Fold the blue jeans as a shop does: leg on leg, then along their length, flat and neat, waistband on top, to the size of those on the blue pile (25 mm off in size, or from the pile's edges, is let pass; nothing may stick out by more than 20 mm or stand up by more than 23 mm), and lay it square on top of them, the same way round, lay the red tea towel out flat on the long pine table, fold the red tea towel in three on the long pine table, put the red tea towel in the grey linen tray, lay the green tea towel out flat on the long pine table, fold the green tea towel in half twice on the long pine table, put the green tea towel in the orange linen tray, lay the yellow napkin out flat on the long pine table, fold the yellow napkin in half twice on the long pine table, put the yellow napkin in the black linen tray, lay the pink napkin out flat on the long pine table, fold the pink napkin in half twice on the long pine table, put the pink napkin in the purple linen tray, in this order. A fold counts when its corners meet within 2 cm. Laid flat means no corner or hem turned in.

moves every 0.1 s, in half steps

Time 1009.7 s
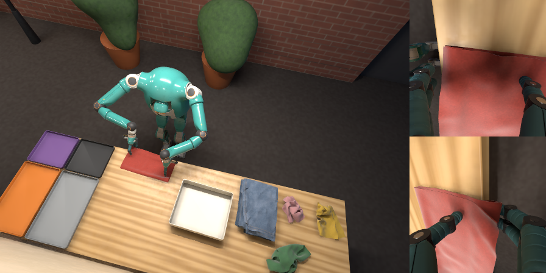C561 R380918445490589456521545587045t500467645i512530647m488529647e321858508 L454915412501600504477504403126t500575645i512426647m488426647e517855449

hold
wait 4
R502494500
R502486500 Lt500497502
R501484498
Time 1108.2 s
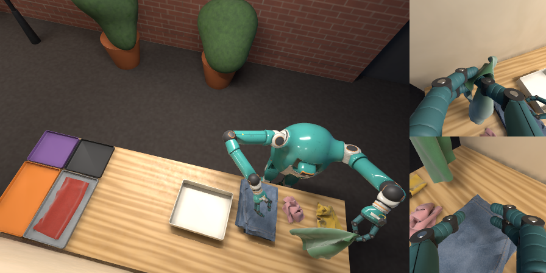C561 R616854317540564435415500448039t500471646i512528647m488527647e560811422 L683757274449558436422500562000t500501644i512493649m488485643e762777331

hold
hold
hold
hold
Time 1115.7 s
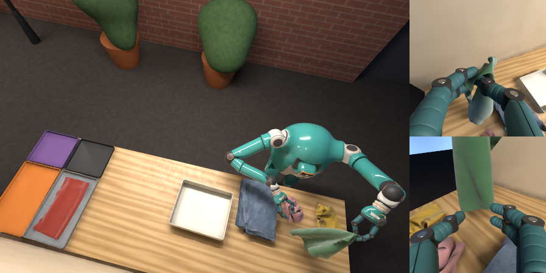C561 R657861314550531419415500447039t500471646i512528647m488527647e569855407 L683757274449558436422500562000t500501644i512493649m488485643e762777331

hold
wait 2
R488492495498494499500e492486508
R475482490495488497500
R461472485495480497500
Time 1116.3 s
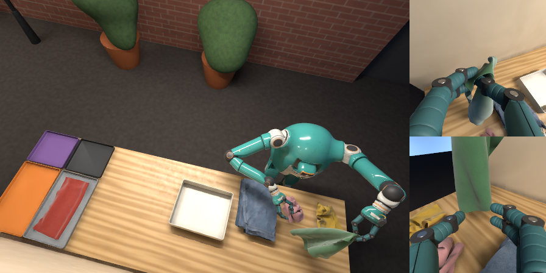C561 R654860313554529421417500444039t500471646i512528647m488527647e567851408 L684757274449558436422500562000t500501644i512493649m488485643e762777331

R455462482495474495500
R460462481495478495500
R474474484497486497500
R482482486497492497500
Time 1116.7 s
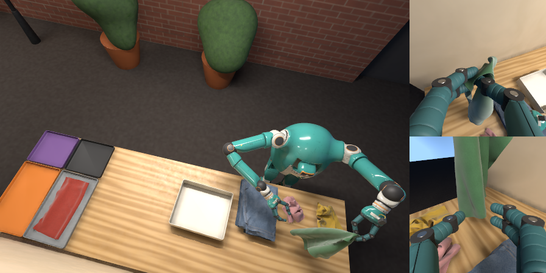C561 R647853310566525429427500432039t500471646i512528647m488527647e562824408 L683757274449558436422500562000t500501644i512493649m488485643e762777331

R484484485497492497500
R483484488498492499500
R480482486498492499500
R483486490498492499500
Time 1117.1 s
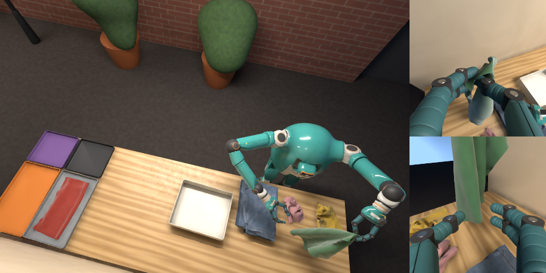C561 R643849307570522432431500428039t500471646i512528647m488527647e564806404 L684757274449558436422500562000t500501644i512493649m488485643e762777331

R483476479497486497500
R475458465496480493500
R470448454493476489500
R469448448493474489500
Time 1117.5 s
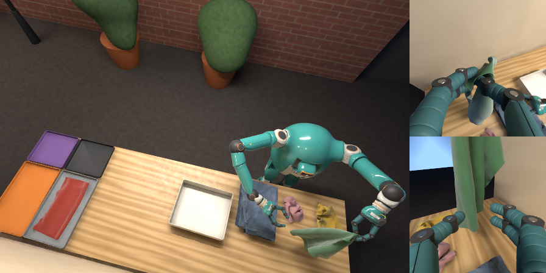C561 R638840300580515442441501419039t500471646i512528647m488527647e568799397 L684757274449558436422500562000t500501644i512493649m488485643e762777331

R470446441493474489500
R471444437493476487500
R478454443493480489500
R487468456494484491500
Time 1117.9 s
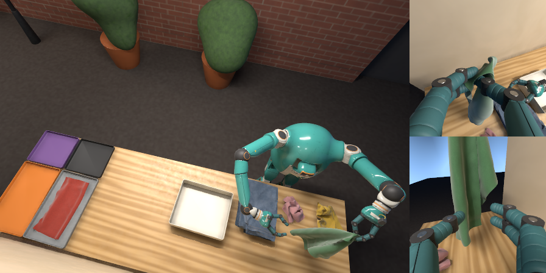C561 R632829288590506457457501410039t500471646i512528647m488527647e576800383 L683757274449558436422500562000t500501644i512493649m488485643e762777331

R494480475
R498492490
hold
R498500500500500500500
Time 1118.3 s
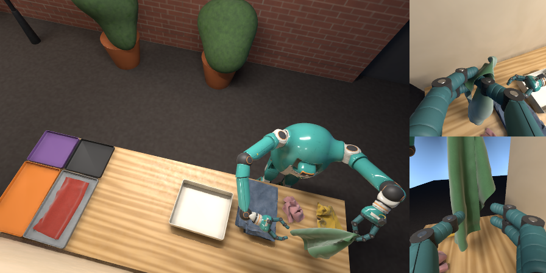C561 R632826285592504460460500408039t500471646i512528647m488527647e578801379 L683757274449558436422500562000t500501644i512493649m488485643e762777331

hold
hold
hold
hold
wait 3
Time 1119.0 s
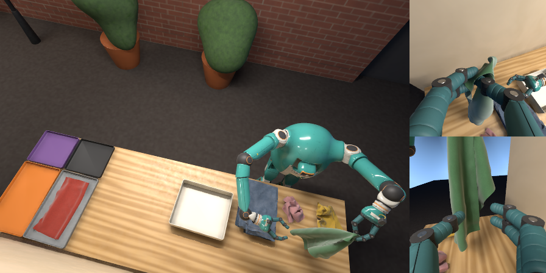C561 R632827285592504460460500408039t500471646i512528647m488527647e578801379 L683757274449558436422500562000t500501644i512493649m488485643e762777331

R499502502 L500498502498504500500
R493504506 L501494504498508500500
R488508511 L499492506499512502500
R483512514 L496490511499518502500
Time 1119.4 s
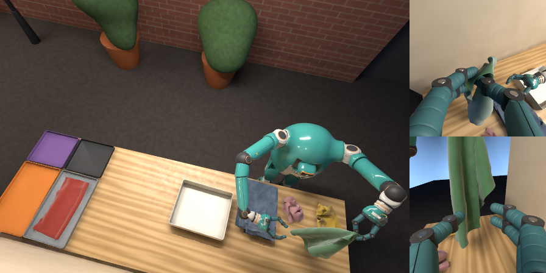C561 R630828286592504460460500408039t500471646i512528647m488527647e577801380 L683756275444556439426500568000t500501644i512493649m488485643e763777331

R479512515 L495490514499524502500
R479512517 L497488513499526502500
R480512519e493498512 L497488515499528504500
R480514521 L498490517499528504500
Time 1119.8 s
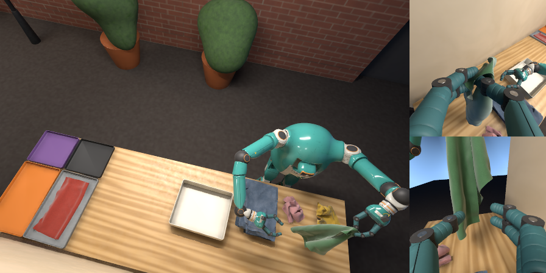C561 R625830290592504460460500408039t500471646i512528647m488527647e575802383 L682754279432554451441499581000t500501644i512493649m488485643e764779330

R482512521 L496490517499528502500
R483516523 L494490516499528502500
R485514524 L492490516499528502500
R487514524 L494492518499528504500
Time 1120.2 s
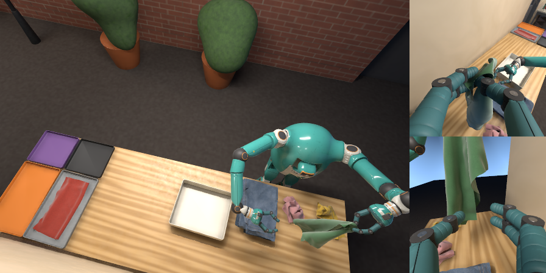C561 R622834295592504460460500408039t500471646i512528647m488527647e573802387 L680751283422553466459499591000t500501644i512493649m488485643e763780329

R491514523 L496492519499530504500
R493514524 L496492519497530503500
R495514524 L494492520497528503500
R497516521 L493494522499528504500
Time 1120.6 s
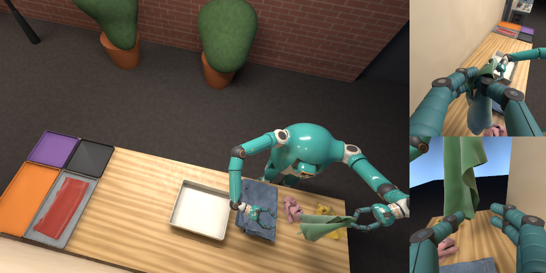C561 R620837300592504460460500408039t500471646i512528647m488527647e570803391 L679750288415550482480500598000t500501644i512493649m488485643e761781329

R499516523500498498500 L493496524501528504500
R500516525 L495496524501528504500
R502516524 L495498524501528504500
R504516524500498498500 L493500524501528504500
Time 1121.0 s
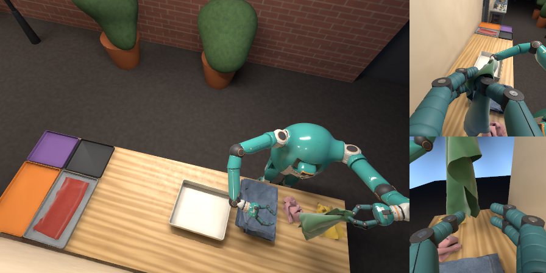C561 R620840305592503461461500408039t500471646i512528647m488527647e569804394 L678749293412547501501499600000t500501644i512493649m488485643e758781328

R504518526 L495500524501528504500t500478486
R502516526 L496498526501528504500
R503514528498498500500 L496496528501528504500
R505516530 L494496528501528504500
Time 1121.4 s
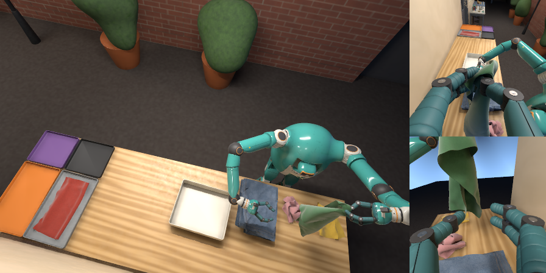C561 R621844311593502462462500407039t500471646i512528647m488527647e567805397 L677748300413544520522499598000t500500644i512493649m488485643e753781328

R503516530500498498500 L494498528501528506500
R503516528 L495500530501528504500
R505516530 L495500532501528504500
R503514530 L491498533501528504500t500478486
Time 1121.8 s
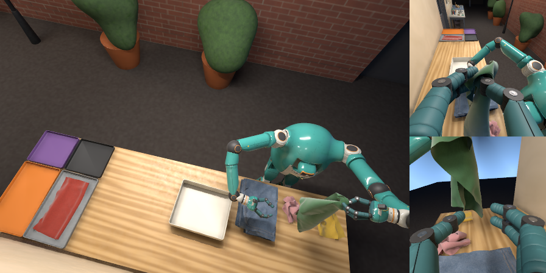C561 R622847318593501463463500407039t500471646i512528647m488527647e565805401 L676748307417541538542500591000t500500643i512493649m488485643e748779330

R503514528500498498500 L492500527503524503500
R506510523 L493500524500520502500
R506508515 L496502517500516502500
R505506511 L496502511500510502500
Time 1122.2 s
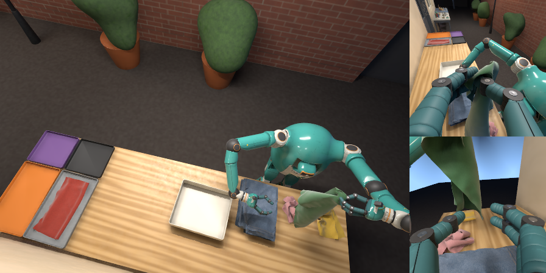C561 R623849322593500463463500407039t500471646i512528647m488527647e564806404 L675748311423539550554500584000t500500644i512493649m488485643e742777331

hold
L500500502500502500500
hold
hold
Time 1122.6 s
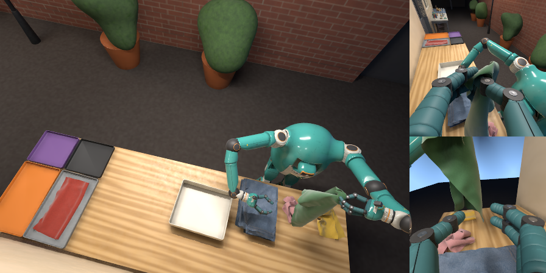C561 R623850323593500464464500407039t500471646i512528647m488527647e564806405 L675748312423539551555500583000t500500644i512493649m488485643e742777332

hold
hold
hold
hold
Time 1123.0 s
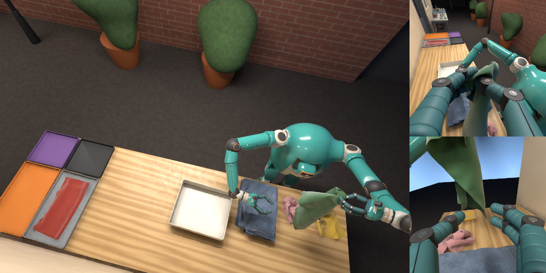C561 R623849323593500464464500407039t500471646i512528647m488527647e564806405 L675748312423539551555500583000t500500644i512493649m488485643e742777332

hold
B500499500
B500497500
B500496500
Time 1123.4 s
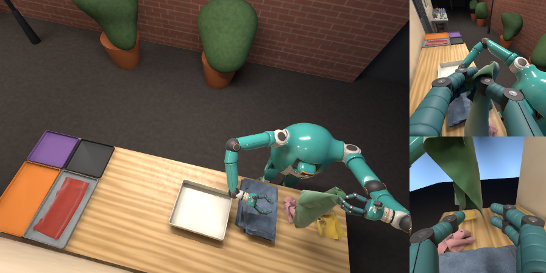C561 R622849323593500464464500407039t500471646i512528647m488527647e564806405 L674748312423539551555500583000t500500644i512493649m488485643e741777332

B500495500
B500493500
B500492500
B499491500
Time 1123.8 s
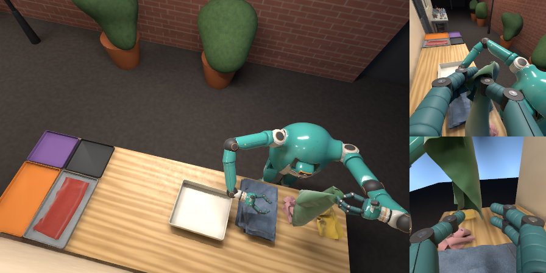C561 R619849323593500464464500407039t500471646i512528647m488527647e561806405 L671748313423539551555500583000t500500644i512493649m488485643e739777332

B499490500
B500488500
B500486500
B500485500
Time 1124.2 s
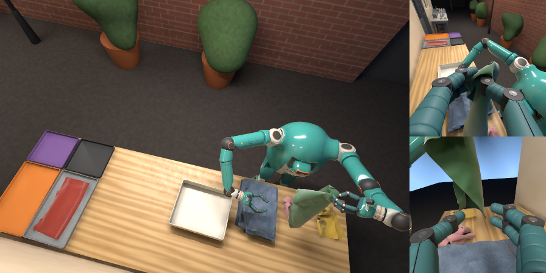C561 R614849325593500464464500407039t500471646i512528647m488527647e556806407 L666748314423539551555500583000t500500644i512493649m488485643e734777334

B500484500
B500483499
B499482499
B499481500
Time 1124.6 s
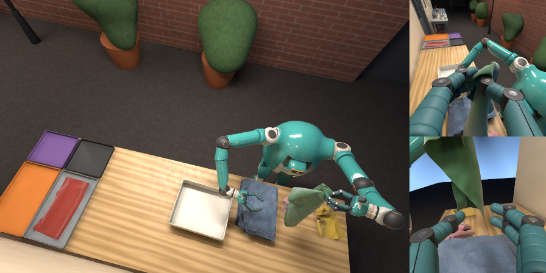C561 R607849327593500463463500407039t500471646i512528647m488527647e549806409 L658748316423539551555500583000t500500644i512493649m488485643e726777336

B500480500
B500478500
B500477500
B500476500
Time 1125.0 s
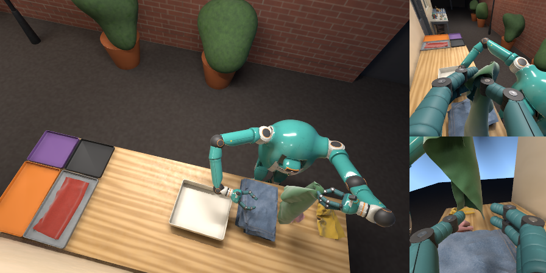C561 R597850329593500463463500407039t500471646i512528647m488527647e540806411 L649748318423539551555500583000t500500644i512493649m488485643e717777338

B499475500
B499473500
B499472499
B500472499
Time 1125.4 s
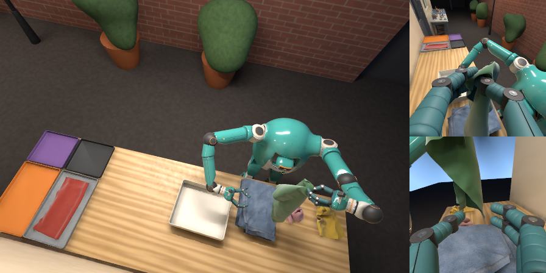C561 R586849332593500463463500407039t500471646i512528647m488527647e529806414 L637748322423539551555500583000t500500644i512493649m488485643e706777341

B500471500
B500470500
B499468500
B499468500
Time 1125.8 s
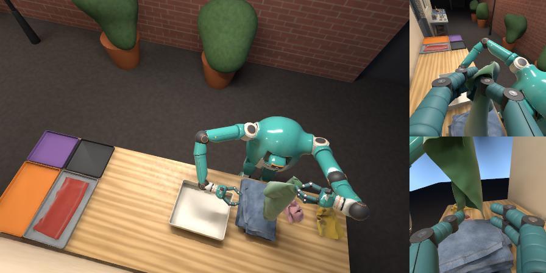C561 R573850336593500463463500407039t500471646i512528647m488527647e516806417 L625748324423539551555500583000t500500644i512493649m488485643e693777344

B499467500
B500466499
B500465499
B499465500
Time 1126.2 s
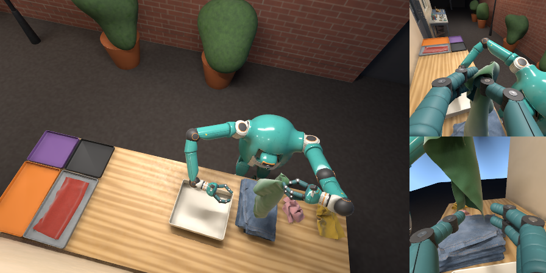C561 R558850339593500463463500407039t500471646i512528647m488527647e501806421 L610748328423539551556500583000t500500644i512493649m488485643e679777347

B499464500
B499463500
B499463499
B499462499
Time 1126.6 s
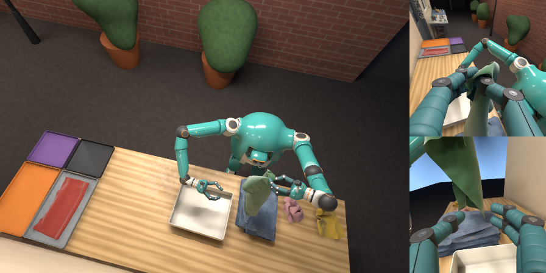C561 R543849344593500463463500407039t500471646i512528647m488527647e486806425 L594748332424539551556500583000t500500644i512493649m488485643e663777351

B500462500
B500461500
B499461500
B499460499
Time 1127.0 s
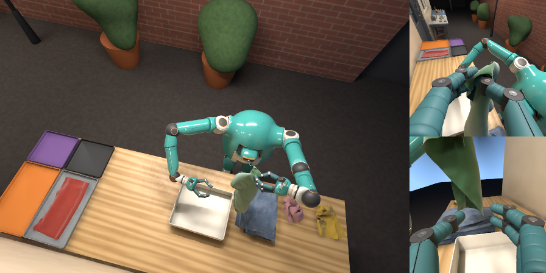C561 R526850348593500463463500407039t500471646i512528647m488527647e470806430 L578748336424539551556500583000t500500644i512493649m488485643e647777356

B499460499
B499459500
B500459500
B500459500
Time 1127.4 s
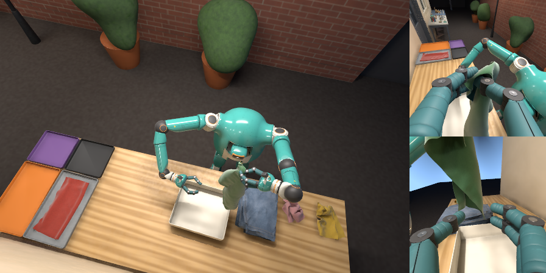C561 R509849352593500463463500407039t500471646i512528647m488527647e452806434 L560748341424539551556500583000t500500644i512493649m488485643e630777360

B499459499
B499459499
B499459500
B499458500
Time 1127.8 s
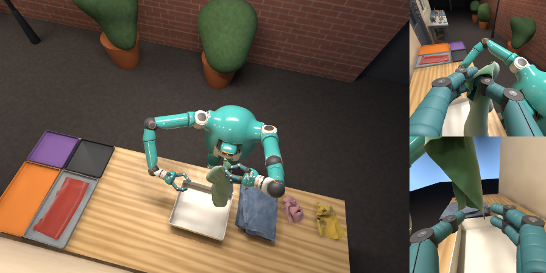C561 R491849357593500463463500407039t500471646i512528647m488527647e435806439 L543748346424539551556500583000t500500644i512493649m488485643e612777364

B499458500
B500459499
B500459499
B499459500
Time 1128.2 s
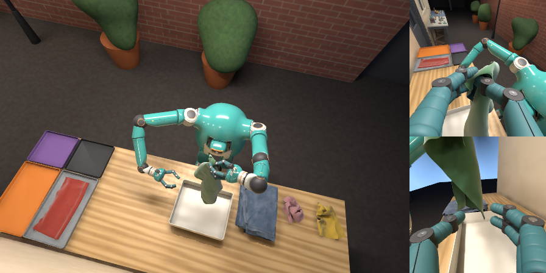C561 R473849362593500463463500407039t500471646i512528647m488527647e418806444 L525748350424539552556500583000t500500644i512493649m488485643e594777369

B499459500
B499459500
B499459499
B499460499
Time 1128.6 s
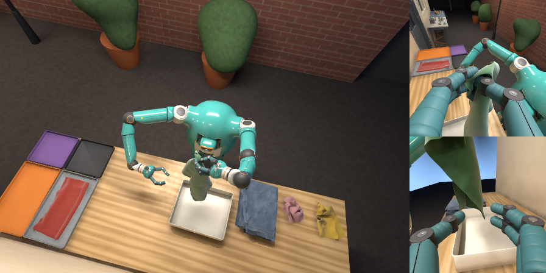C561 R456849366593500462462500407039t500471646i512528647m488527647e400806449 L508748355424539552556500583000t500500644i512493649m488485643e577777374

B500460500
B500461500
B499461500
B499461499
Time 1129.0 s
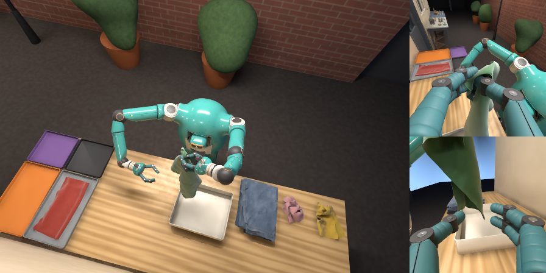C561 R440850371593500462462500407039t500471646i512528647m488527647e384806453 L491748359424539552556500583000t500500644i512493649m488485643e560777378

B499462499
B499463500
B499463500
B500464500
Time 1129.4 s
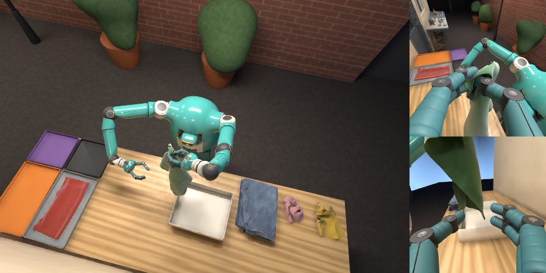C561 R424849375593500462462500407039t500471646i512528647m488527647e368806457 L475748364424539552556500583000t500500644i512493649m488485643e544777382

B500464499
B499465500
B499466500
B499467500
